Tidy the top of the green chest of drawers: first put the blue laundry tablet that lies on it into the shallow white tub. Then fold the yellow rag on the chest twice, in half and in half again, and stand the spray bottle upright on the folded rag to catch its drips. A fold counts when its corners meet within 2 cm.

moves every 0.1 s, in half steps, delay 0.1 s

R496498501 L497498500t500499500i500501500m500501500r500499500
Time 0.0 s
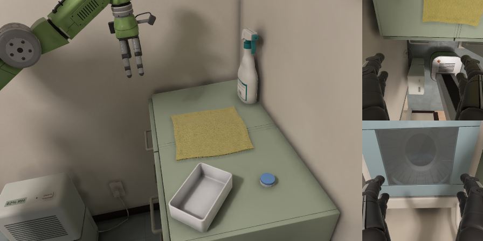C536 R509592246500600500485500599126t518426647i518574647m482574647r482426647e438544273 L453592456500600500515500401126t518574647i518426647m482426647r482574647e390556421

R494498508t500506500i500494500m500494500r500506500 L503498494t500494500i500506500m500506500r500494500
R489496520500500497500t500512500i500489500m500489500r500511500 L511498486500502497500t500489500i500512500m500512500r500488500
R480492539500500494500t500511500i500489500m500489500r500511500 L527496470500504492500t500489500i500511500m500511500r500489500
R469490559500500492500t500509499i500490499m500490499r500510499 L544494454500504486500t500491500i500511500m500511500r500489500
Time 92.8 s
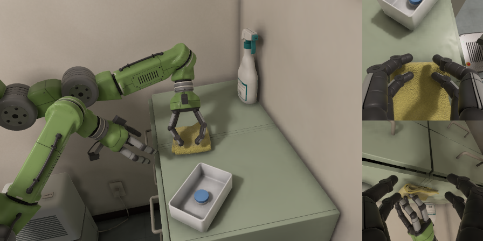C536 R455638406552578535445500583084t518450647i518550647m482550647r482450647e383624328 L491640410500581441400500500033t518524647i518475646m482476646r482525646e418591422

L497496480500508500500
L497498480500508500500
L497500483500506500500
L497498489500504500500
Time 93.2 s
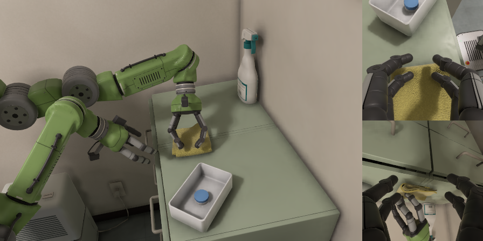C536 R455638406552578535445500583084t518450647i518550647m482550647r482450647e383624328 L491640407496581441400500506033t518524647i518475646m482476646r482525646e419590421

L497498494
hold
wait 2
R499498493501498499500 L497490497
R499500487 L497482497e500498500
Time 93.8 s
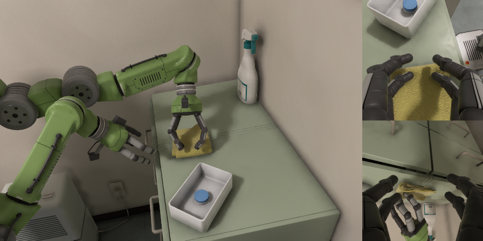C536 R455638407552578535445500583084t518450647i518550647m482550647r482450647e383624328 L491640406496581441400500507033t518524647i518475646m482476646r482525646e419590420

R499502479500496500500 L497472500501498499500
R500504472500494500500 L497468503503494500500t500503500i500497500m500497500r500503500
R502506465500494500500 L497470506504488504500t500509500i500492500m500491500r500508500
R502510459500492500500 L497478506504482507500t500514500i500487500m500486500r500513500
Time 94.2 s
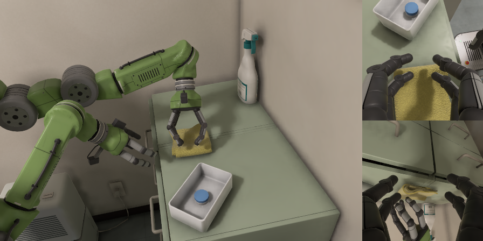C536 R455639403551578537442500582084t518450647i518550647m482550647r482450647e382625325 L491636407497581442400500505034t518525647i518475647m482475646r482525646e419588420

R500508460500492500500 L497488506507476507500t500516500i500483500m500483500r500517500
R500506466501494499500 L497496506508472509500t500517500i500482500m500482500r500518500
R500504477 L500500506510470510500t500517500i500482500m500482500r500518500
R500502486500498500500 L500500506510470510500t500517500i500482500m500482500r500518500
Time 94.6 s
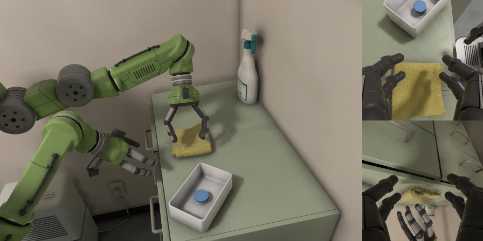C536 R455641396550577539438500579084t518450647i518550647m482550647r482450647e380628319 L491633408502584446401495489071t518544647i518457647m482457647r482543647e416588419

R500500492 L500500506510468510500t501514500i500482500m500482500r500518500
L499500507508468509500t501517500i500482500m500482500r500518500
L499500507508470509500t500513500i500486500m500486500r500514500
Re501498501 L499500507510470510500e494510491
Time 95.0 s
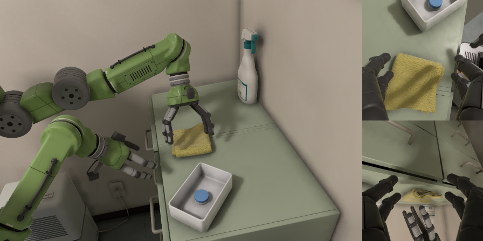C536 R456641394549577540437500578084t518450647i518550647m482550647r482450647e379628318 L492634410507588453406490466116t519566647i518433647m482433647r482567647e413589418

L500500506510470510500t500503500i500498500m500498500r500502500
L500502506510470510500
L500500506510470510500
L500498506510468510500
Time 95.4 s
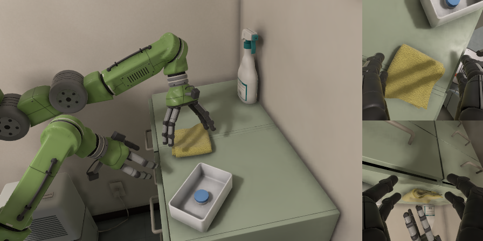C536 R456641394549577540437500578084t518450647i518550647m482550647r482450647e379628318 L492634412511591460417486446126t518574647i518426647m482426647r482574647e412590416

L500500506510468507500
L499500507510470507500
L499500507510470510500
L500500506510470510500
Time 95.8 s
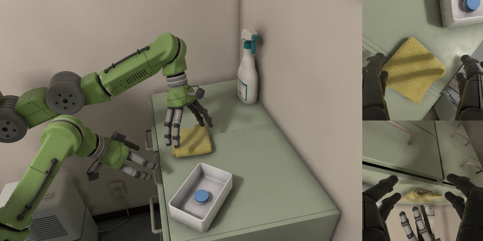C536 R456641394549577540437500578084t518450647i518550647m482550647r482450647e379628318 L492635414513594469432486428126t519574647i518426647m482426647r482574647e411590414

L500500506510470510500
L500502506510470510500
L500500506510468510500
L500500506511468509500
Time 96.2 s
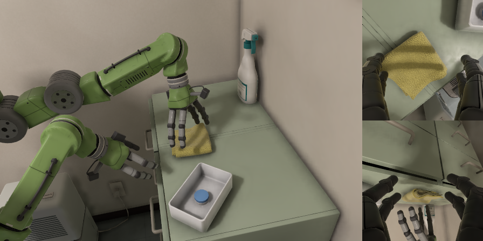C536 R456641394549577540437500578084t518450647i518550647m482550647r482450647e379628318 L493635416511597478450487414126t519574647i518426647m482426647r482574647e411588413

L500500506511470509500
L501500507508470509500
L501500507508470509500
L501500507510470510500
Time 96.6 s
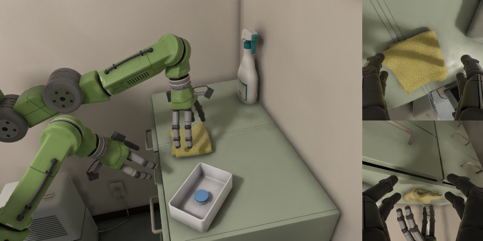C536 R456641394549577540438500578084t518450647i518550647m482550647r482450647e379628318 L493636418509599487471490405126t519574647i518426647m482426647r482574647e413586411

L500500506510470510500
L500498506511470509500
L500500506510472507500
L500500506507476507500
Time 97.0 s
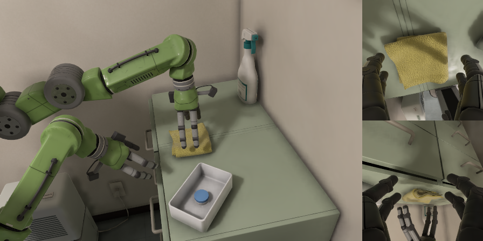C536 R456641394549577540438500578084t518450647i518550647m482550647r482450647e379628318 L494636420504600496493496400126t519574647i518426647m482426647r482574647e415582410

L500500503506482506500
L499498501503488503500
hold
hold
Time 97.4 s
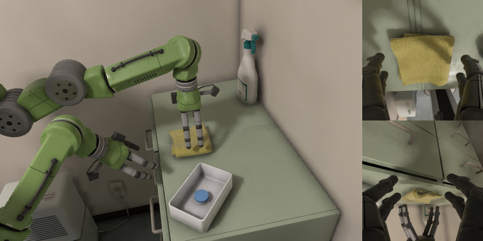C536 R456641394549577540438500578084t518450647i518550647m482550647r482450647e379628318 L494636421500600500507500400126t519574647i518426647m482426647r482574647e418580409

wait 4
R497500500
hold
hold
hold
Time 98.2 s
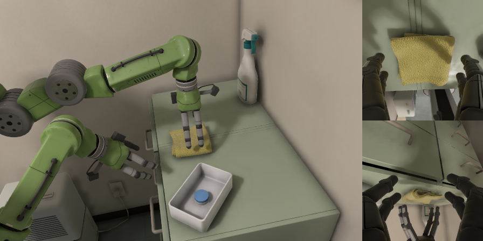C536 R455641394549577540438500578084t518450647i518550647m482550647r482450647e379628318 L494636421500600500507500400126t519574647i518426647m482426647r482574647e418580409

L499504499
Re501498501 L499510499503498500500e504516499
Re501496501 L497520497e504530499
Re500496500 L497526497500496500500e501538499
L497530497
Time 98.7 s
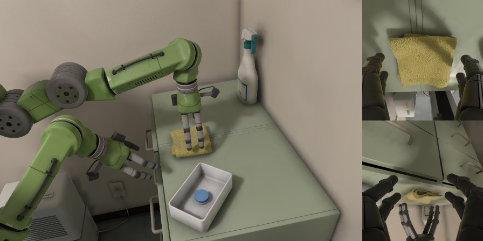C536 R455642394549578540438500578084t518450647i518550647m482550647r482450647e379628317 L494639421500600501508501400126t519574647i518426647m482426647r482574647e418583409

L497530500
L497528500
L496524499
L497516497501500499500
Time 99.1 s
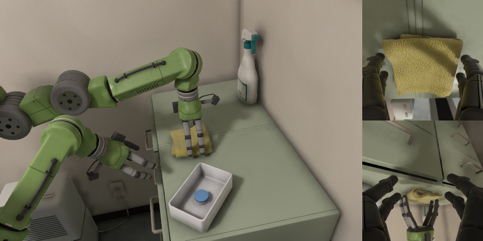C536 R455641394549577540438500578084t518450647i518550647m482550647r482450647e379627317 L494645421499600500510500400126t519574647i518426647m482426647r482574647e418588409

L499510499t500499500i500501500m500501500r500499500
Re501498501 L499504496t500492502i500511503m500511503r500489503e504512499
L499500493t500484504i500524506m500524506r500476506
L499498493t500473505i500541505m500541505r500459505
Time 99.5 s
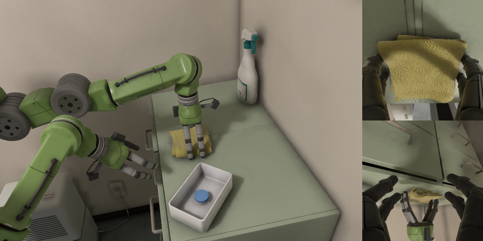C536 R455641394549577540438500578084t518450647i518550647m482550647r482450647e379627317 L494648421500600501510501400126t519572648i518429648m482429648r482571648e417590409

L499500493t500468502i500548499m500548499r500451500
L497506491t500475499i500540495m500540495r500458496
L497510494t500483496i500527490m500528490r500468490
L499506496t500477490i500521485m500521485r500475484
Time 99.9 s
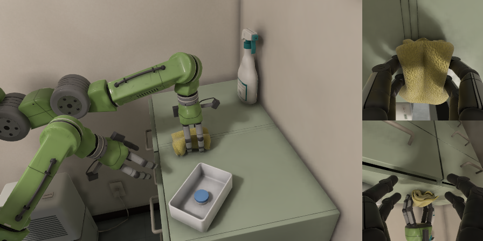C536 R455641394549577540438500578084t518450647i518550647m482550647r482450647e379627317 L494647419500600500510500400042t519537651i518479650m482478650r482526651e418590408

L499504496t500482492i500509491m500510491r500488490
L499500493t500499498i500490501m500494500r500505499
L497496491t500501501i500489504r500505502
L499496490t500509502i500481505m500484504r500515504
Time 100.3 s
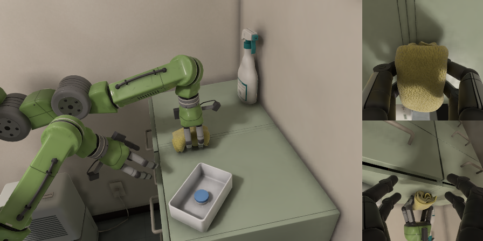C536 R456641394549578540437500578084t518450647i518550647m482550647r482450647e379627317 L494648418500600500510500400015t518521644i518489641m482487642r482514642e418591408

L499498490t500505502i500488504m500488504r500511504
L500498492t500509501i500487502m500487502r500513502
L499498493t500511501i500487501m500487501r500513501
Lt500515500i500484500m500484500r500518500
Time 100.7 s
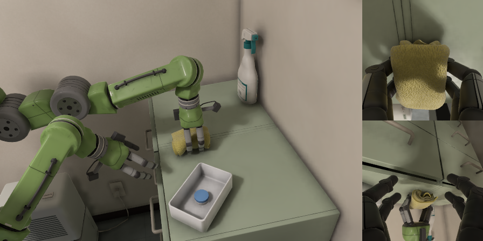C536 R455641394549577540437500578084t518450647i518550647m482550647r482450647e379627317 L494648417500600501510501400041t518529647i518472646m482472647r482528647e418591407

Lt500517500i500482500m500482500r500521499
Lt500517500i500482500m500482500r500526498
Lt500517500i500482500m500482500r500523499
Lt500512500i500487500r500511500
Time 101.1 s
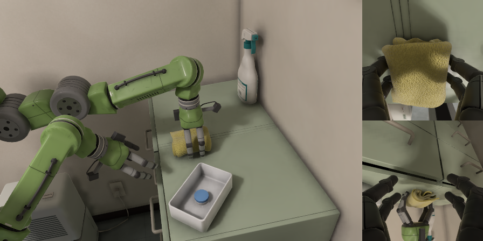C536 R455641394549577540438500578084t518450647i518550647m482550647r482450647e379627317 L494648416500600501510501400082t518550647i518451647m482451647r482552646e418591407

Lm500493499r500502500
hold
hold
L497496500t500499499i500500499m500501500r500498500
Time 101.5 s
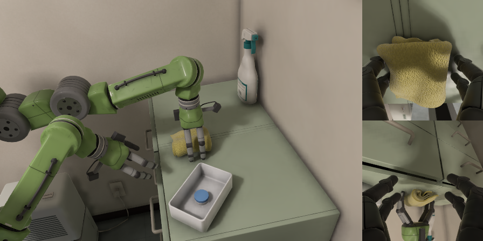C536 R455641394549577540438500578084t518450647i518550647m482550647r482450647e379627317 L494648416500600501510501400107t518561647i518439647m482439647r482562646e418591407

L499492501t500505499i500495499m500495500r500504500
L499490501t500510500i500489500m500489501r500510501
L499490501i500488500m500488500r500512500
L497494503t500507500r500507500
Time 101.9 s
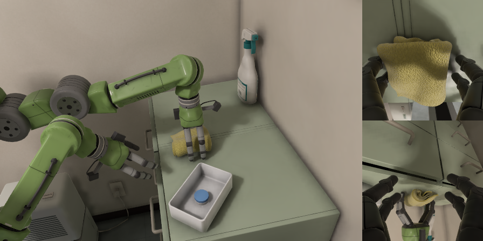C536 R455641394549577540437500578084t518450647i518550647m482550647r482450647e379627317 L494647416500600501510501400118t518567647i518433647m482433647r482567646e418590407

L497496506
L496498507
L496498507
L496498507
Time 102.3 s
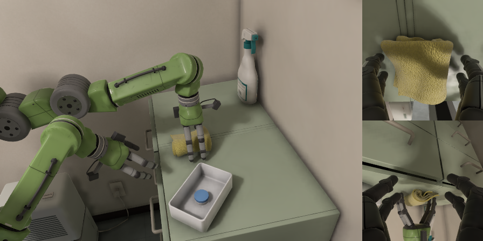C536 R455641394549577540437500578084t518450647i518550647m482550647r482450647e379627317 L494646418500600501510501400126t519574646i518426646m482426646r482574646e418590407

L496498507
L496498507
L496498507
hold
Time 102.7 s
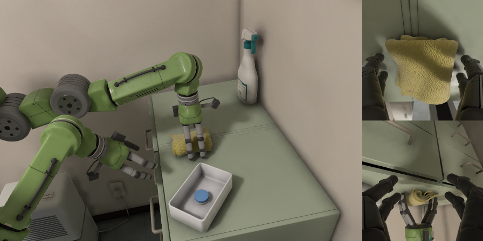C536 R455641394549577540437500578084t518450647i518550647m482550647r482450647e379627317 L494646419500600501510501400126t519574647i518426646m482426646r482574646e417590408

hold
hold
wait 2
Re497488497 L497488500
L497476500500498500500e503486500
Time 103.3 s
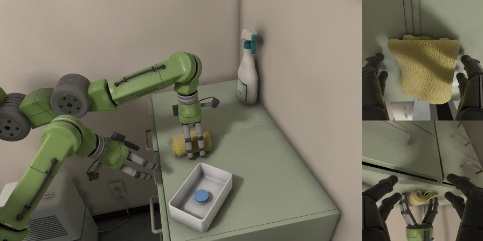C536 R455641394549577540437500578084t518450647i518550647m482550647r482450647e379627317 L494646420500600501510501400126t519574647i518426646m482426646r482574646e417590409

L496462501e501486501
L493456501500498500500e503486503
L494452511500498500500e504480507
L494460520
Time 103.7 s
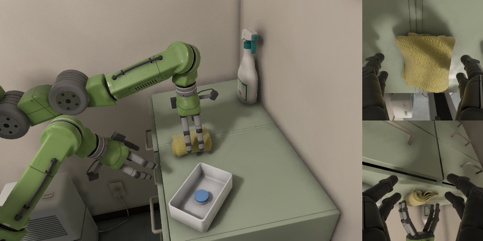C536 R455641394549577540437500578084t518450647i518550647m482550647r482450647e378626317 L493638421500600501511501401126t519574647i518426646m482426646r482574646e417587409

L493474530
L491488531
L491504525
L494514514
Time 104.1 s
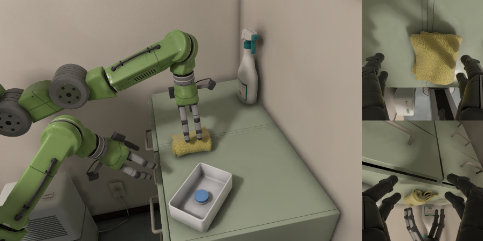C536 R455641394549577540437500578084t518450647i518550647m482550647r482450647e378626317 L492634427500600500511500401126t519574647i518426646m482426646r482574646e417584411

L496520504
L499520499
L500516492
L500514489
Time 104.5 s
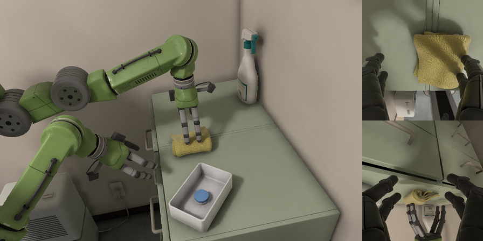C536 R455641394549577540437500578084t518450647i518550647m482550647r482450647e378626317 L492638428500600500511500401126t519574647i518426646m482426646r482574646e417586412

L499512487
L500512486
L500510486
L500510486
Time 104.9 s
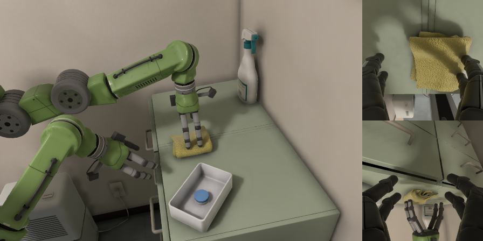C536 R455641394549577540437500578084t518450647i518550647m482550647r482450647e378626317 L492641425500600500511500401126t519574647i518426646m482426646r482574646e417588411

L500508489
L499506490
hold
hold
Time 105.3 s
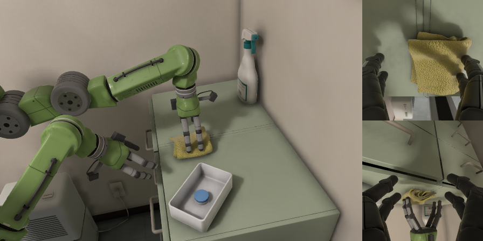C536 R455641394549577540437500578084t518450647i518550647m482550647r482450647e378626317 L493643423500600500511500401126t519574647i518426646m482426646r482574646e417589410

hold
L499486501
L497470506
L496458513499500499500
L493456524
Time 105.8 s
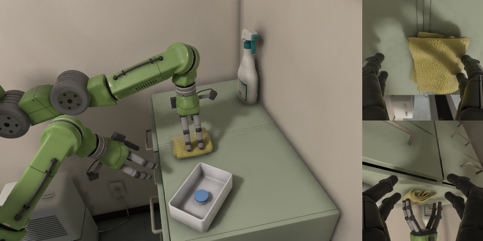C536 R455641394549577540437500578084t518450647i518550647m482550647r482450647e378626317 L493641424500600500511500401126t519574647i518426646m482426646r482574646e417587410

L490466541
L488484554e501492527
Re503502503 L488502559e503506531
Re501498501 L488514554e503512528
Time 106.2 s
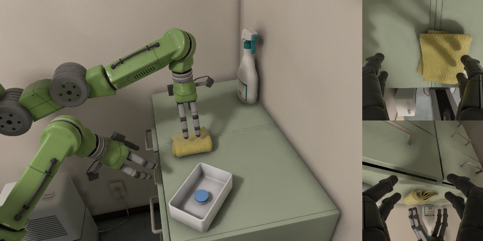C536 R455641394549577540437500578084t518450647i518550647m482550647r482450647e378626317 L491634432501600500511500401126t519574647i518426646m482426646r482574646e417584415

Re500494500 L491520537e501514518
L493526518
L497528506
L497530500
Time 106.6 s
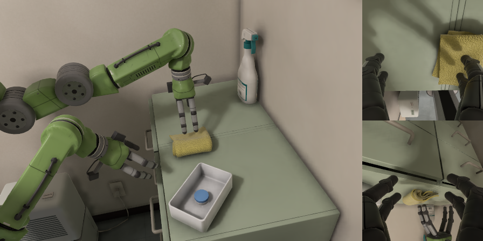C536 R455641394549578540437500578084t518450647i518550647m482550647r482450647e378625317 L490638440500600499511499401126t519574647i518426646m482426646r482574646e416587419

L499526499
L497524500
L497512508
L494504517
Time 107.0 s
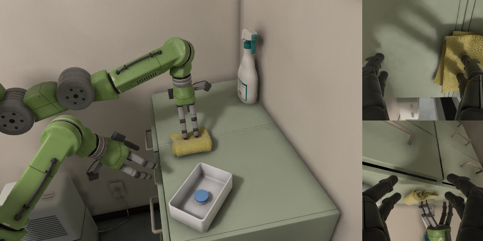C536 R455641394549577540437500578084t518450647i518550647m482550647r482450647e378625317 L490644441500600500511500401126t519574646i518426646m482426646r482574646e416590419

L493500524
L493502527
L493500530r500498501
L493500532
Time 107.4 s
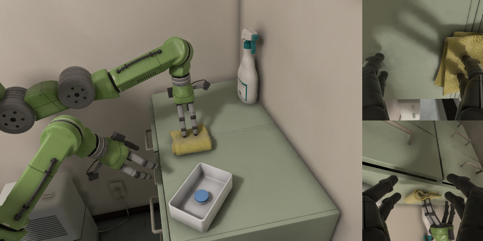C536 R455641394549577540437500578084t518450647i518550647m482550647r482450647e378625317 L489645445500600499511499401126t518575646i518426646m482426646r482575646e416590421

L493500532
L493498530
L491498531t500498501r500497501
L493500530
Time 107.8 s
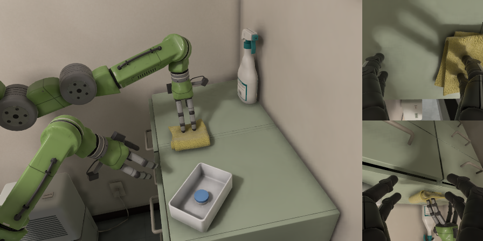C536 R455641394549577540437500578084t518450647i518550647m482550647r482450647e378625317 L488645452500600499511499401126t518575646i518426646m482426646r482575646e416589425

L494500525r500497501
L496498518t500498501
L497500508
hold
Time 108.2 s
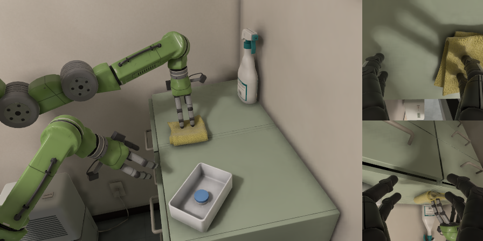C536 R455641394549577540437500578084t518450647i518550647m482550647r482450647e378625317 L487645458500600499511499401126t518574647i518426646m482426646r482574646e416588428

hold
hold
Rt500495500i500505500m500505500r500495500 L497492497t500494500i500506500m500506500r500493500
Rt500489500i500511500m500511500r500489500 L497482497t500489500i500512500m500512500r500488500
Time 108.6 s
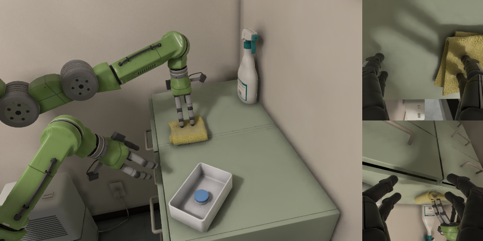C536 R455641394549577540437500578084t518450647i518550647m482550647r482450647e378625317 L487645458500600499511499401126t518574647i518426646m482426646r482574646e416588428

Rt500484500i500515500m500515500r500485500 L499470496t500489500i500512500m500512500r500488500
Rt500484500i500517500m500517500r500483500 L499462493t500491500i500511500m500511500r500488500e504484499
Rt500488500i500514500m500514500r500486500 L500462486t500494500i500511500m500512500r500488500e504484493
Rt500493500 L500468480501498501500t500495500i500511500m500512500r500488500e506486492
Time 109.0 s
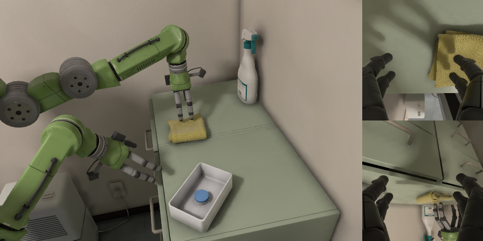C536 R455641394549577540437500578123t518430647i518569647m482569647r482431647e378625317 L487639458501600500511500401102t518560647i518442647m482442647r482558647e416586427

Ri500502500r500498500e501502501 L502480473t500494500i500511500m500511500r500488500
L503490469503500500500t500493500i500512500m500512500r500488500
L503498466503500500500t500492500i500512500m500512500r500488500
L502498465t500491500i500511500m500511500r500495500
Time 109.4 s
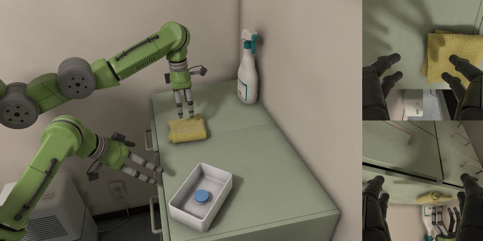C536 R455641394549577540437500578126t518426647i518574647m482574647r482426647e378626317 L488636452500600501512501401080t518552647i518456647m482456647r482543647e417585425

L502498465501500501500t500491500i500505500m500505500r500495500
L502496465501500501500t500491500i500504500m500503500r500496500
L502498465t500491500
L503498466503498500500t500495499i500510499m500511499r500490499
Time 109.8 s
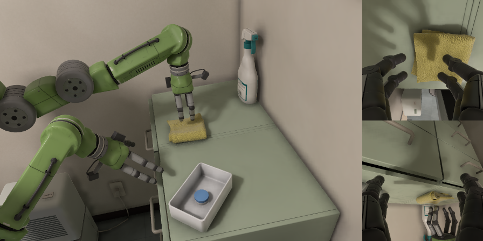C536 R455641394549577540437500578126t518426647i518574647m482574647r482426647e378626317 L489636446500600502512502401061t518540647i518464647m482464647r482536647e416585421

L503498466t500483496i500527493m500527493r500473493
L503498466503500500500t500496499i500504499m500504499r500496499
L502498465t500502501i500490502m500490502r500510502
L502498465503500500500i500484503m500484503
